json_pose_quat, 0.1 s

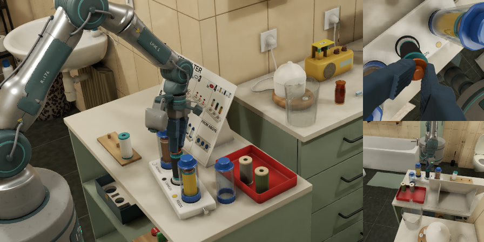R 479 223 943, -16 -20 -97, -60 -75 26, 14. Base. Camera 394 -1164 1838, 7 86 -50, 99 -14 -10
{"arm": {"position": [0.479, 0.223, 0.943], "rotation": [0.122, 0.936, -0.328, -0.044], "gripper": 0.014}, "base": [0.000, 0.000, 0.000]}

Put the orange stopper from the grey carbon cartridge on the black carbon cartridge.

{"arm": {"position": [0.479, 0.223, 0.935], "rotation": [0.121, 0.936, -0.328, -0.043], "gripper": 0.000}}
